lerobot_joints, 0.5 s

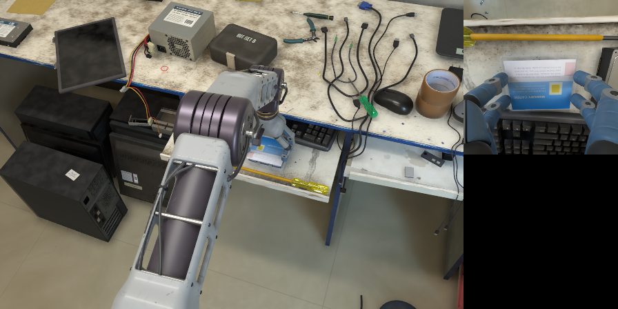R joints -4 72 58 0 50 -86, 1020 53 34, 0 0 -100, 0 100 0, 88, tips 18 -52 147, 18 53 147, -18 53 147, -18 -54 147. Torso joints 383. Camera 314 -191 1038, 53 27 -81, 34 -94 -9
{"j1.pos": -4.1, "j2.pos": 72.5, "j3.pos": 57.7, "j4.pos": 0.1, "j5.pos": 49.6, "j6.pos": -85.9, "grip.pos": 70, "thumb_x.pos": 18.4, "thumb_y.pos": -51.7, "thumb_z.pos": 147.0, "index_x.pos": 18.4, "index_y.pos": 52.6, "index_z.pos": 147.0, "middle_x.pos": -18.4, "middle_y.pos": 52.5, "middle_z.pos": 147.1, "ring_x.pos": -18.4, "ring_y.pos": -53.8, "ring_z.pos": 146.8, "t1.pos": 383.1}

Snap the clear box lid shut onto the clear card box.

{"j1.pos": -4.1, "j2.pos": 72.4, "j3.pos": 58.2, "j4.pos": 0.0, "j5.pos": 49.4, "j6.pos": -85.9, "grip.pos": 58, "thumb_x.pos": 18.4, "thumb_y.pos": -35.8, "thumb_z.pos": 146.9, "index_x.pos": 18.4, "index_y.pos": 26.4, "index_z.pos": 145.8, "middle_x.pos": -18.4, "middle_y.pos": 26.3, "middle_z.pos": 145.8, "ring_x.pos": -18.4, "ring_y.pos": -26.4, "ring_z.pos": 145.7, "t1.pos": 382.8}
